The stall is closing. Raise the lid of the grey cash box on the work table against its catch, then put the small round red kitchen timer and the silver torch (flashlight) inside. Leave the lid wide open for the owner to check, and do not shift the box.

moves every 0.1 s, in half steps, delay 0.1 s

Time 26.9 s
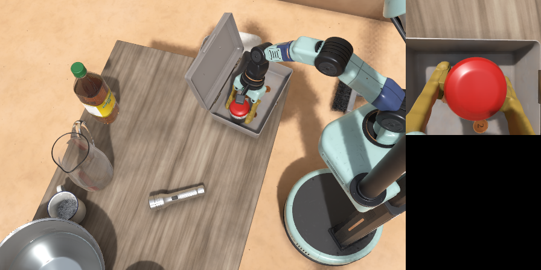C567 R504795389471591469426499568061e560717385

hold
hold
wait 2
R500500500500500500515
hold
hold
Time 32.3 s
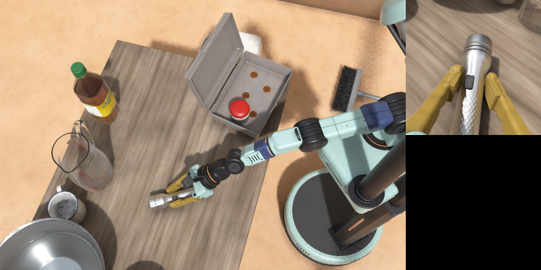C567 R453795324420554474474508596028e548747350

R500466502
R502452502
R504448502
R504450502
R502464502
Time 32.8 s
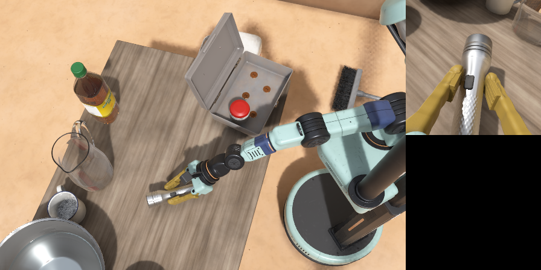C567 R453785325420554474474508596028e548737350

R500482502
hold
hold
hold
R504498518504498496500
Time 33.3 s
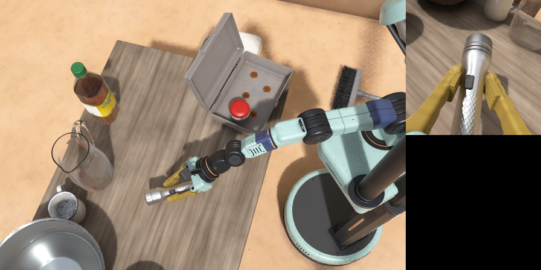C567 R453782325420554474474508596028e548736350

R509498540508498492500
R515496564510496488500
R524496579512494486500
R534498597512490484500
R546498607512488484500
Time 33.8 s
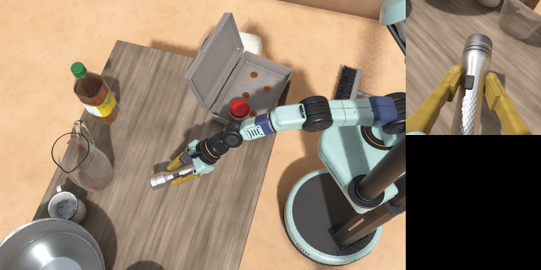C567 R458781342428565475469502595028e549728359

R556494609508484486500
R568488603506484486500
R578480594500484488500
R588474584496484492500
R592472578494484494500
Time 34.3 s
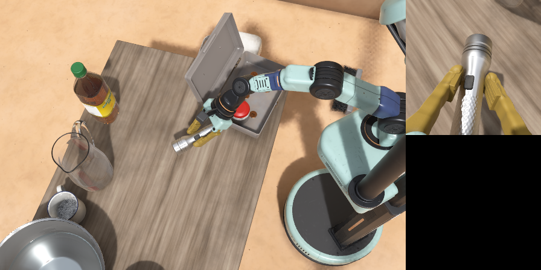C567 R476777368439572467456504590028e558715374

R594474576492486498500
R592478576490492502500
R590480578492498506500
R584484588494504508500
R574490598496510510500
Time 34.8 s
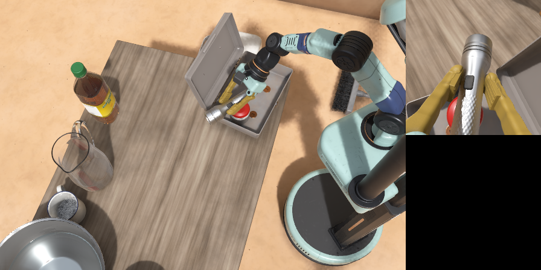C567 R499771389437566459451508587028e571706386

R566504601500516512500
R558522595502520512500
R546552573502518508500
R533580547502514504500
R518586522
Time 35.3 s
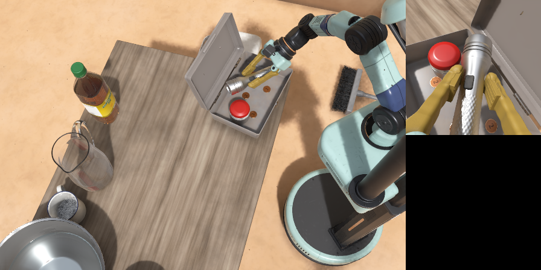C567 R513780410426560469463504593028e578711397

R506576508
R502558500
R502540498
R504520498
hold
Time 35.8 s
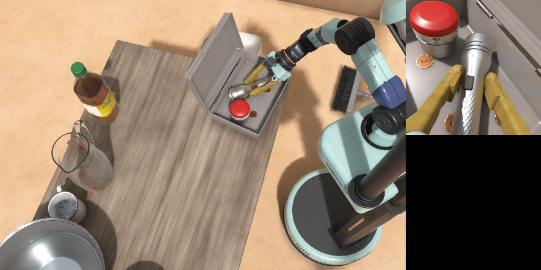C567 R514794410426560470465503593028e575719402

hold
hold
R500506500502500500518
hold
R500506500500500498500
hold
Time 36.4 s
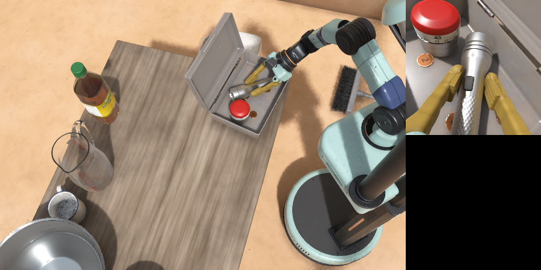C567 R514794410426560471465502594036e575719402

hold
hold
R500498500
hold
hold
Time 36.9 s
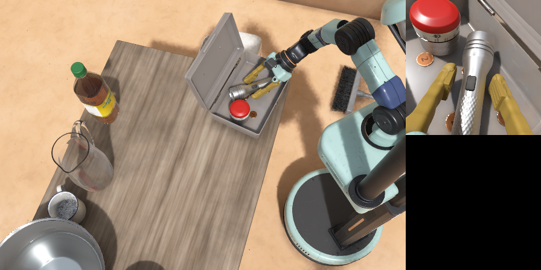C567 R514794410426560470465503594046e575719402

hold
hold
R502478500
R502454500
R502430500
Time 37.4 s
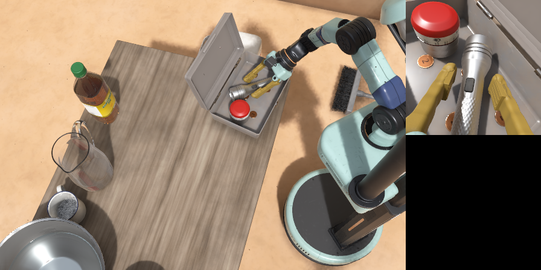C567 R514790411426561470465503594046e576715400

R508416496
R532410481
R557412465
R565424459
R559440463
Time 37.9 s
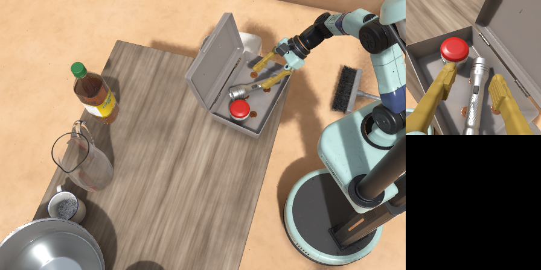C567 R524768405426561471466502594046e587699388

R545454471
R532466479
R516482488
R506494496
hold
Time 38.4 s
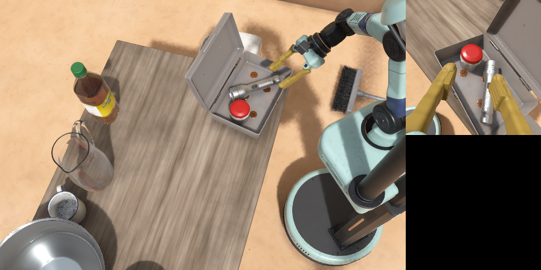C567 R531760400426561471465503594046e593694380

hold
hold
hold
hold
hold
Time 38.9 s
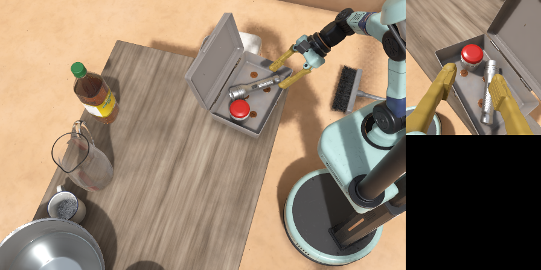C567 R531760400426561470465503594046e593694380

hold
hold
hold
hold
hold
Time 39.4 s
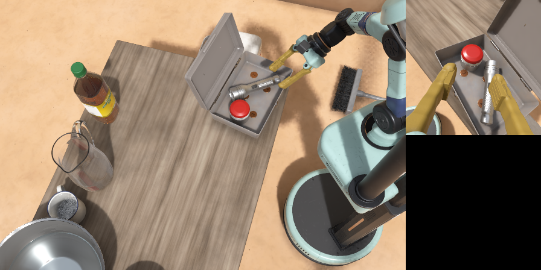C567 R531760400426560470465503594046e593694380

done
